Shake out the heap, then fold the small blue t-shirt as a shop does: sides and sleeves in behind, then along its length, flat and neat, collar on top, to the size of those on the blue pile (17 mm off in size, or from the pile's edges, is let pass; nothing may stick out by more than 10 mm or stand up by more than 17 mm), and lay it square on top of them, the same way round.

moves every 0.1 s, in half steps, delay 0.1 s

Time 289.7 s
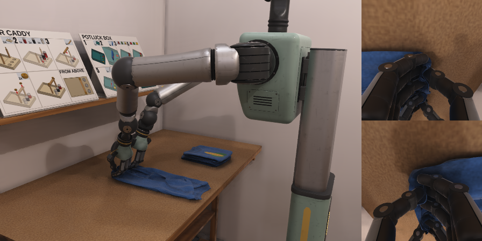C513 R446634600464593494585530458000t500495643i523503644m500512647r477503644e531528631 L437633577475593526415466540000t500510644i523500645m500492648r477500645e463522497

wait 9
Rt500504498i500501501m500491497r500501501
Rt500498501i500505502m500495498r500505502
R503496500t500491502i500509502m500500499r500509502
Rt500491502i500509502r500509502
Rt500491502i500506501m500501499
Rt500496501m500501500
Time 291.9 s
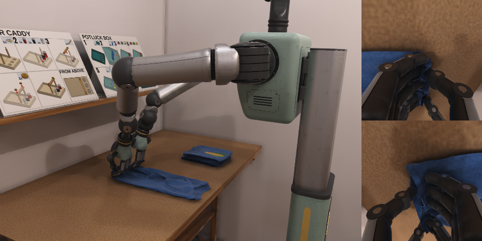C513 R446634600464593494585530458014t500483645i523515647m500515646r477515646e531528631 L437633577475593526415466540000t500510644i523500645m500492648r477500645e463522497

R506488500i500502500m500502500r500502500
R508478500t500497500i500503500m500503500r500503500
R513470501t500499500i500501500m500501500r500501500
R513466501t500497500i500502500m500502500r500502500e502476510
R514468500t500499500
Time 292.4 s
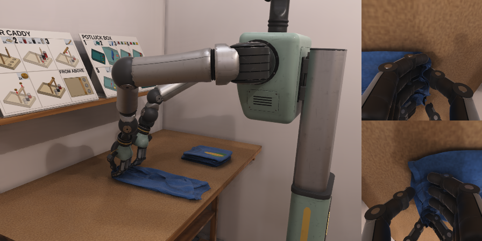C513 R448630600464593494585530458019t500481645i523518647m500518646r477518647e532525634 L437633577475593526415466540000t500510644i523500645m500492648r477500645e463522497

R513474501499502499500t500497500i500503500m500503500r500503500
R511484502497506497500t500499500i500501500m500501500r500501500
R509492503494514497500t500497500i500503500m500503500r500503500
R507496504491522495500t500499500i500501500m500501500r500501500
R507498504490526493500t500496500i500504500m500504500r500504500
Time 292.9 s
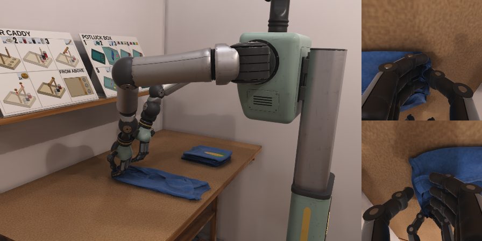C513 R450624601465594494583528452024t500478645i523520647m500520646r477520647e534521637 L437633577475593526415466540000t500510644i523500645m500492648r477500645e463522497

R506498503490526493500t500499500i500501500m500501500r500501500
R506498503490524493500t500496500i500504500m500504500r500504500
R506496503490524493500t500499500i500501500m500501500r500501500
R507498504490524493500t500496500i500504500m500504500r500504500
R507498504490524493500t500499500i500501500m500501500r500501500
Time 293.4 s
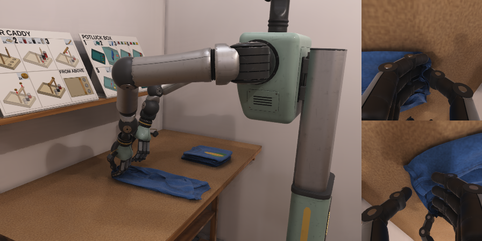C513 R451624602470595493571517432031t500475645i523524647m500524647r477524647e534524637 L437633577475593526415466540000t500510644i523500645m500492648r477500645e463522497

R506498503490524493500t500496500i500504500m500504500r500504500
R506498503490524493500t500499500i500501500m500501500r500501500
R506500503490526493500t500496500i500504500m500504500r500504500
R504498504491526495500t500499500i500501500m500501500r500501500
R504498504491524495500t500496500i500504500m500504500r500504500
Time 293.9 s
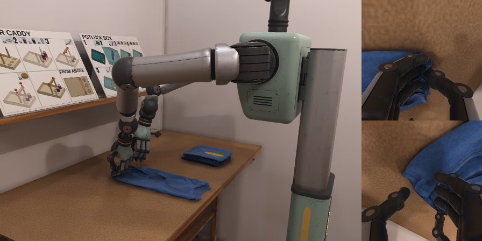C513 R452624603474596490554506416038t500472645i523527647m500527647r477527647e535526637 L437633577475593526415466540000t500510644i523500645m500492648r477500645e463522497

R504498504490524493500t500499500i500500499m500501500r500501500
R506500503490524493500t500496500i500503500m500504500r500503500
R504498501490524493500t500499500i500501500m500501500r500501500
R504498504490524493500t500496500i500504500m500503500r500504500
R503498503491522495500t500499500i500501500m500501500r500501500
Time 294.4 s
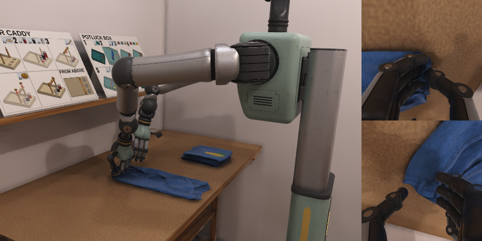C513 R453624603477596487535496406044t500469645i523530647m500531647r477530647e535528636 L437633577475593526415466540000t500510644i523500645m500492648r477500645e463522497

R503500503494516497500t500496500i500504500m500504500r500504500
R504498501497510497500t500496500
R503498500499506499500
R501498499
hold
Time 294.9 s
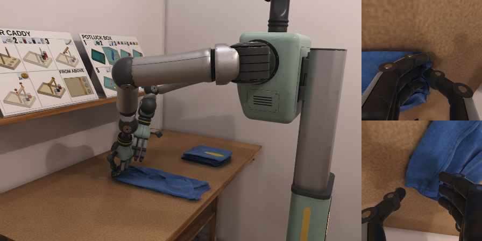C513 R453624604479597485519489402052t500465645i523534647m500534647r477534647e535530636 L437633577475593526415466540000t500510644i523500645m500492648r477500645e463522497

hold
R499500504497500500500t500501500i500499500m500499500r500499500
R497504509497502500500t500502500i500498500m500498500r500498500
R496508510496504502500t500503500m500499500
R493512513496504502500t500507498i500497499m500497499r500497499
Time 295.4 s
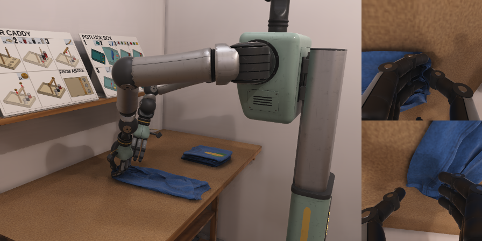C513 R452625605479596484518487402052t500465645i523534647m500534647r477534647e535530636 L437633577475593526415466540000t500510644i523500645m500492648r477500645e463522497

R495514514496504502500t500503500i500497500m500497500r500497500
R496516510494504503500t500503500i500498500m500498500r500498500
R497514509494504503500t500506499i500496500m500496500r500496500
R499514507496504502500t500501500i500498500m500498500r500498500
R501516501t500503500
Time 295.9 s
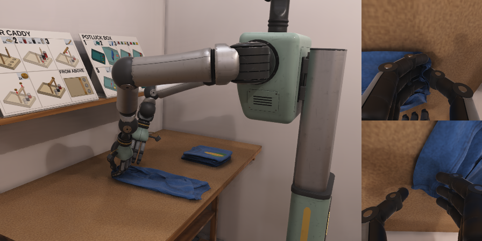C513 R450629608476595480514483403042t500471644i523530646m500530646r477530646e536533636 L437633577475593526415466540000t500510644i523500645m500492648r477500645e463522497

R503518497499502501500t500499500m500499500r500499500
R503518497t500499500
R503516500
R503512500
R503508500
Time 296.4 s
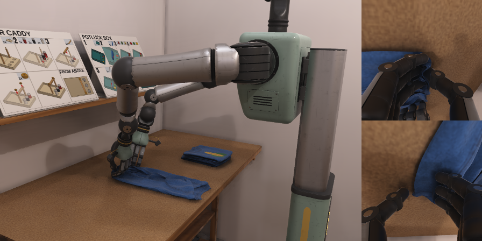C513 R450635608476595479513482403041t500470645i523529646m500529646r477529646e536536634 L437633577475593526415466540000t500510644i523500645m500492648r477500645e463522497

hold
hold
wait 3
R501500499
R501502499
R504504498
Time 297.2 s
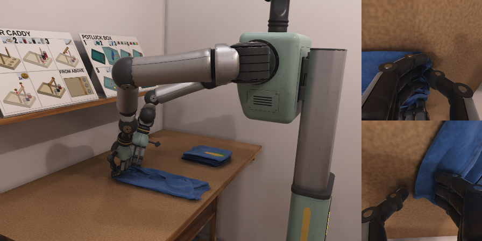C513 R450636608475595479513482403041t500470645i523529646m500529646r477529646e536537634 L437633577475593526415466540000t500510644i523500645m500492648r477500645e463522497

R504504498
hold
Rt500499501
hold
R504502498t500498501
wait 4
Rt500497501
hold
hold
Rt500499500
R503502497496500499500t500504500i500498500m500498500r500498500
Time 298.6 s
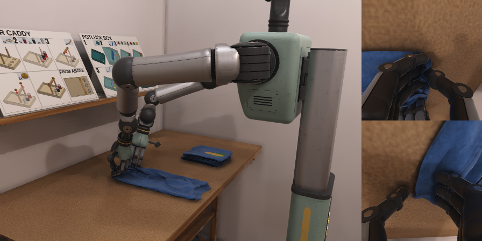C513 R450636608475595480513483402041t500470645i523529646m500529646r477529646e536537633 L437633577475593526415466540000t500510644i523500645m500492648r477500645e463522497

R504502496t500507498i500496499m500496499r500496499
R504502493496500499500t500512497i500494499m500494499r500494499
R505502491493498499500
Rt500510497i500495499m500495499r500495499
R504498496496500499500t500506499i500495500m500496500r500495500
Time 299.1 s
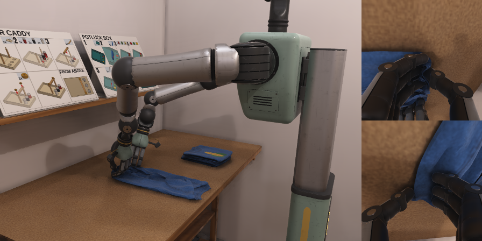C513 R450636607476594476514479403027t500479643i523524646m500524646r477524646e535538633 L437633577475593526415466540000t500510644i523500645m500492648r477500645e463522497

R504498496496500499500t500506499i500495499m500495499r500495499
R503500494494500500500t500505500i500495500m500495500r500495500
R504502496494500500500t500505499i500496499m500495499r500496499
R504502496496500499500t500504500i500496500m500496500r500496500
R504502496496500499500t500504500i500496500m500496500r500496500
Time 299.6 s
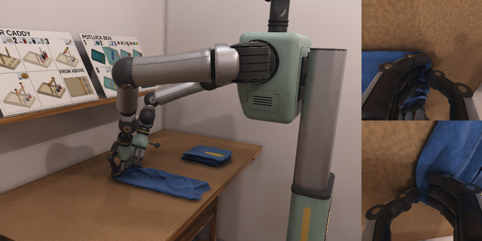C513 R450637606477593471514474404011t500488641i523517645m500517645r477517645e535539632 L437633577475593526415466540000t500510644i523500645m500492648r477500645e463522497

R504502496t500504500i500496500
R504502496497500500500t500504500i500496500m500497500r500496500
R504502496496500499500t500504499i500496499m500497499r500496499
R504502496496500499500t500504499i500496499m500496499
R504502496497500500500i500496500r500497500
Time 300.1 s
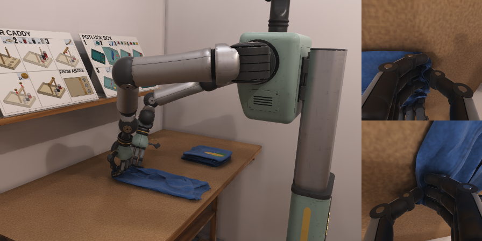C513 R450637605478592468513470405002t500493641i523513644m500512644r477511645e535539631 L437633577475593526415466540000t500510644i523500645m500492648r477500645e463522497

R504500496497500500500m500497500
R504500496497500500500t500502499r500498500
R504500496t500503500i500497500m500497500r500498500
R504500496m500497500r500498500
R505500494t500503499i500498500m500496499
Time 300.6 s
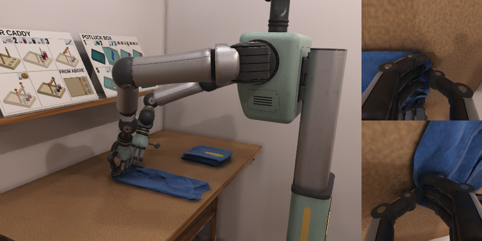C513 R451637604478591466513468406000t500495641i523509644m500511645r477508645e535540631 L437633577475593526415466540000t500510644i523500645m500492648r477500645e463522497

Rt500504499i500498500m500495499r500498500
R504502496i500498500r500498499
hold
R504500498t500504498m500494498r500498499
Rr500498500
Ri500499500
hold
R503502500t500504499
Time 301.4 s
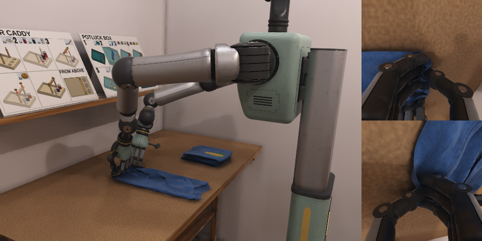C513 R451637603478591466513468406000t500497641i523506644m500510646r477505644e535540631 L437633577475593526415466540000t500510644i523500645m500492648r477500645e463522497

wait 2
Ri500498501m500493498r500499500
hold
Rt500504498i500498500
Ri500498500r500499500
R504502498t500504499i500497500m500493498r500499500
R506498500504498504500
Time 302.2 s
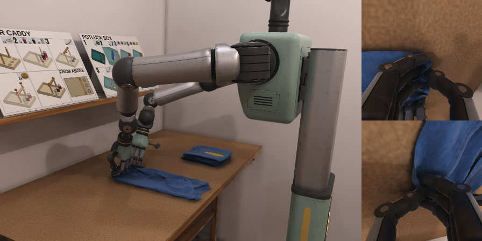C513 R451637603478591466513468406000t500498641i523505644m500509646r477504644e535540631 L437633577475593526415466540000t500510644i523500645m500492648r477500645e463522497

R506496500509494505500r500499500
R506492500510492507500t500505498m500492497r500498500
R506488500513492507500i500497499
R506486500513492507500
R506484500513492507500t500505498
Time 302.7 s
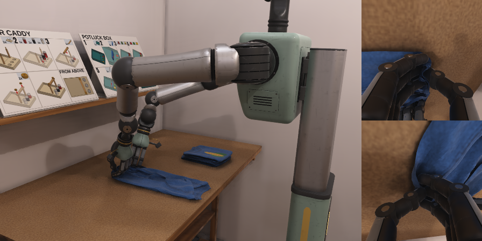C513 R451636603476593471519476405000t500499641i523503645m500510647r477502644e537538634 L437633577475593526415466540000t500510644i523500645m500492648r477500645e463522497

R506486500513492507500i500499500r500499500
R507486498511494505500i500499500m500490497
R507488498511494505500t500505498m500490496
R506488500513492507500i500499500
R504488498513492507500t500506498i500499500m500489496r500499500
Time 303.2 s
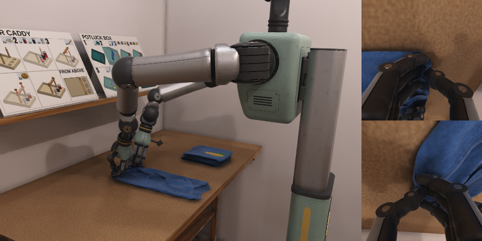C513 R452632604472594480526488404000t500499642i523502644m500511648r477501644e538536638 L437633577475593526415466540000t500510644i523500645m500492648r477500645e463522497

R504486498510492507500
R506488500510492507500i500499500
R506490500510494504500t500506497i500499500r500499500
R504494498507496504500
R503496497t500506497i500499500m500488496r500499500
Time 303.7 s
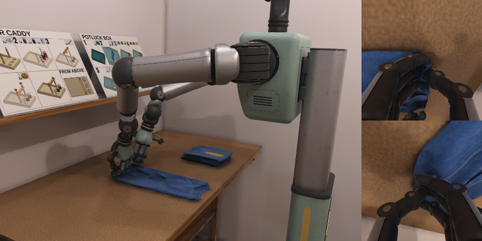C513 R453630604468594488534500406000t500500642i523500644m500511648r477500644e539533640 L437633577475593526415466540000t500510644i523500645m500492648r477500645e463522497

R503498500501500501500
R501498499500500500500m500487495
Rt500505498m500488495
Rt500504498
hold
R503498500t500504498i500501500m500489496r500501500
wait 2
Rt500505497i500499500m500488495r500499500
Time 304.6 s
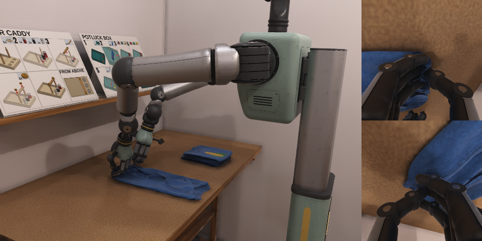C513 R453629604467594489534501406000t500499643i523501645m500511649r477501645e540533640 L437633577475593526415466540000t500510644i523500645m500492648r477500645e463522497

Ri500499500r500499500
hold
Rt500505498
hold
hold
Rt500504498i500501500m500489496r500501500
Rt500503499i500501501
hold
Rt500504498
Rt500503499m500490496r500501501
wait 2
Rt500502499i500501500
Rt500501499
hold
Rt500503498i500499500
Rt500505498m500490496r500499500
Rt500506497i500498499m500489495r500498499
Rt500505498i500499499m500490496r500499499
Rt500504499i500501500
Rt500504498i500501500
Rt500504498
Rr500500501
Ri500499500
hold
Rt500503499i500500501
Rt500502499m500491496r500501500
Ri500501500
Rt500501499i500501500
Rt500503499
Rt500505498i500499500m500490496r500499500
Rm500489496r500499499
Rt500504498m500490496
Rt500502499i500501500m500491496r500501500
Rt500503499i500501500r500501501
Rm500490496
Rt500504498i500499500
Ri500499500
R503494500t500501499i500501500m500492497r500501500 L499504501
R504488498t500498501i500503501m500493498r500502501 L494510503
R501486499503496500500t500493502i500508501m500498498r500507501 L496510502t500496499i500498501m500505498r500499500
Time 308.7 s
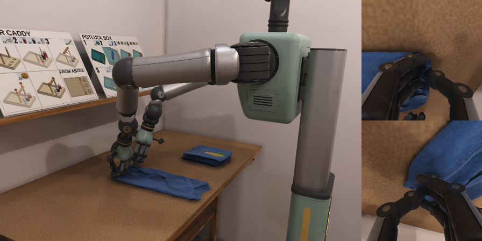C513 R453629604467594489534501406000t500498643i523501645m500510649r477501645e540533640 L436634577475593526415466540000t500510644i523500645m500492648r477500645e463523497

R501488499503494500500t500496502i500504501m500495498r500504501 Lt500497500i500495501m500503498r500496501
R504490498504492501500t500494501i500506501m500499498r500506501 Lt500502501i500489502m500497499r500490501
R507492498506492500500t500497501i500501501m500498499r500502501 L503496500t500499501i500493501m500500499r500494501
R507492498506492500500t500495500i500504500m500502499r500505500 Lt500503501i500493501m500497499r500493501
R506492497504492498500t500499500i500501500m500500499r500501500 L500496500t500501500i500498500m500499499r500497500
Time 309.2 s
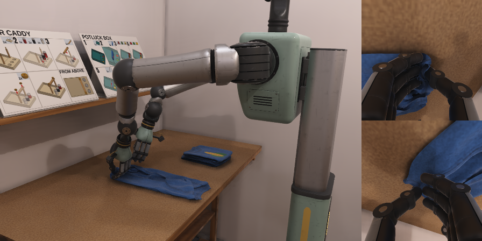C513 R454626604468594491540505409000t500491645i523507647m500508647r477507647e539531641 L436635578475593526415466540002t500511645i523492647m500491647r477493646e463524498

R508490497507488498500t500496500i500504500m500503500r500504500 L501492499t500504499i500496500m500496499r500495500
R513486495508482500500t500499500i500501500m500501500r500501500 L504484496t500500499i500499500m500501500r500499500
R518480492511478500500t500496500i500504500m500504500r500504500 L508468491t500503500i500497500m500497500r500496500
R524476492513478498500t500499500i500501500m500501500r500501500 L512456487t500501500m500499500r500498500
R525476491513478498500t500496500i500504500m500504500r500504500 L515456487t500505500i500495500m500495500r500495500
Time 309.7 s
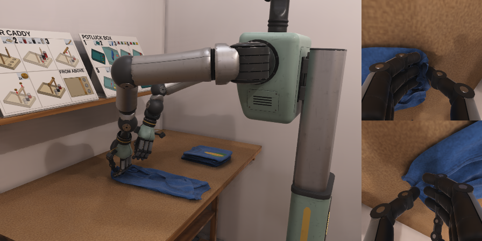C513 R456624603470595493552510415005t500488645i523510646m500511647r477511647e539528641 L436631577475593526415466540007t500513645i523489647m500489646r477489647e463521496

R525480491511476500500t500499500i500501500m500501500r500501500 L518460487499500499500t500501500i500499500m500499500r500499500
R527484489508478497500t500496500i500504500m500504500r500504500 L521468489498500496500t500504500i500496500m500496500r500496500
R528482491506482497500t500499500i500501500m500501500r500501500 L522472488496502493500t500501500i500499500m500499500r500499500
R529484489504484496500t500496500i500504500m500504500r500504500 L526476486494502492500t500505500i500496500m500495500r500496500
R528486488504484496500t500499500i500501500m500501500r500501500 L532476486496500493500t500501500i500499500m500499500r500499500
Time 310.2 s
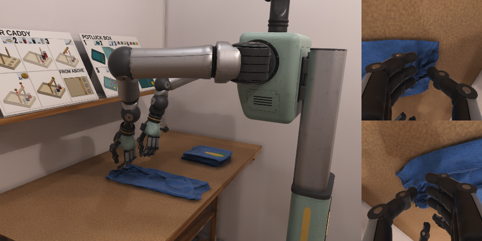C513 R464618600473596496569517430012t500485645i523514647m500514647r477514647e539522643 L441621573478595524414470541015t500517645i523484647m500484646r477484647e462515491

R528486485506484497500t500496500i500504500m500504500r500504500 L536478482497500492500t500504500i500496500m500496500r500496500
R531488485506484497500t500499500i500501500m500501500r500501500 L539478479497502492500t500501500i500499500m500499500r500499500
R532488483504484496500t500496500i500504500m500503500r500503500 L543482480496502493500t500504500i500496500m500496500r500496500e498484496
R532490483504484496500t500499500i500501500m500501500r500500499 L546486480496500493500t500501500i500499500m500499500r500499500
R532492483504484496500t500496500i500504500m500504500r500503500 L548488481496500493500t500504500i500496500m500496500r500496500
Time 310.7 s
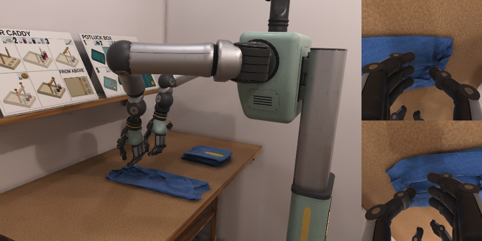C513 R471615596477597496580517442019t500481645i523518647m500518647r477518647e540519644 L452615568485597521413477543023t500521645i523481647m500480646r477480647e461511488

R529494483504486496500t500499500i500501500m500501500r500501500 L548490481496502493500t500501500i500499500m500499500r500499500
R524494487504488498500t500496500i500503500m500503500r500504500 L541490486497502494500t500504500i500496500m500496500r500496500
R518496490503492500500t500493500i500506500m500506500r500507500 L529494489498500496500t500507500i500494500m500494500r500494500
R511496494501496499500t500491500i500508500m500508500r500509500 L517496494i500494500m500494500r500494500
L507498498
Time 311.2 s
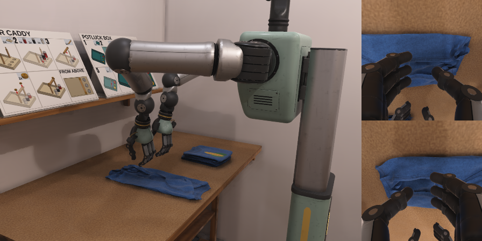C513 R478614593479598497586517452029t500476645i523523647m500523647r477523647e540517645 L462614564490598519412482544033t500526645i523475647m500475647r477475647e461509485

hold
Li500499500
hold
B493500500
B480500500
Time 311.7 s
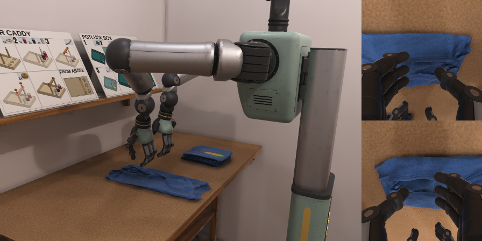C513 R478614593480598497586517452040t500470645i523528647m500528647r477528647e540517644 L462614564490598519412483544039t500529645i523472647m500472647r477472647e461510485

B464500500
B453500501
B446500501
B447500501
B453500501
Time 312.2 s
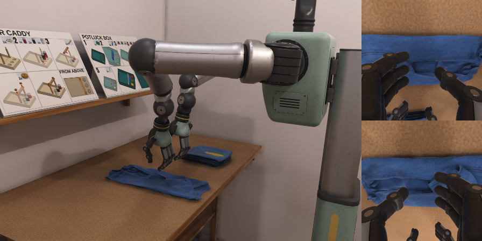C513 R499613582479598497586517452040t500470645i523528647m500528647r477528647e557517635 L483613553490598519412482544039t500529645i523472647m500472647r477472647e479509475

L493506504499500499500 B465500500
B482500500
hold
hold
hold
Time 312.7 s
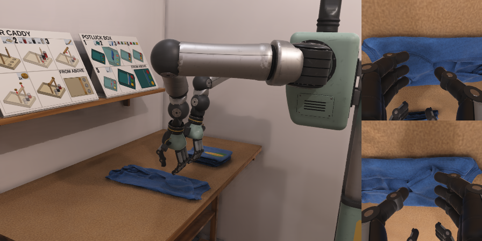C513 R509614576479598497586517452040t500470645i523528647m500528647r477528647e571517627 L493614547490598518412483544039t500529645i523472647m500472647r477472647e493510469

hold
hold
hold
hold
hold
